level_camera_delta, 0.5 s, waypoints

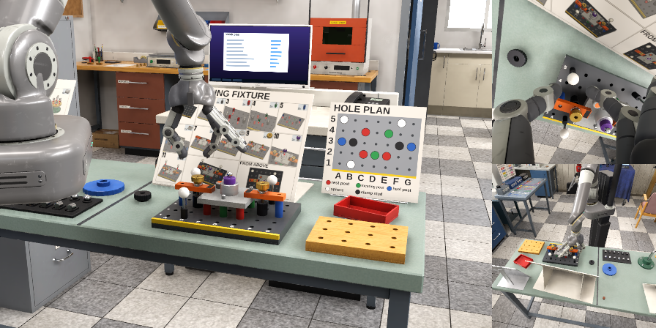R -124 320 1314, 4 100 1, 100 -4 3, 37, tips 0 -31 176, 30 118 163, 0 29 178, -30 120 161. Base. Camera 440, 0 26 97, 100 -1 0

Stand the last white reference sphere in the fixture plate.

R492383478499500503501t500500500i500507494m500500500r500505495
